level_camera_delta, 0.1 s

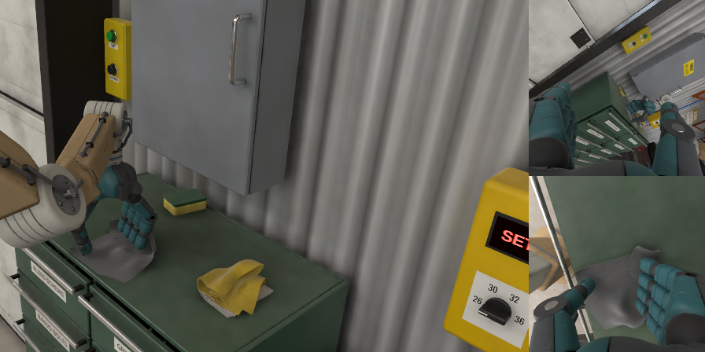R -278 606 987, 0 100 0, 78 0 63, 80, tips 0 -54 181, 43 51 184, 14 51 184, -14 51 184, -43 51 184. L -847 534 1086, 89 3 46, 25 -87 -43, 156, tips 0 96 180, 43 -93 184, 14 -93 184, -14 -93 184, -43 -93 184. Camera 634, 4 40 92, 100 -9 0

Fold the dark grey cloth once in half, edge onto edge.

R505503503500500500514t500493499i500506500m500509500r500506500l500506500 L500500500t500500500i500501500m500501500r500501500l500501500
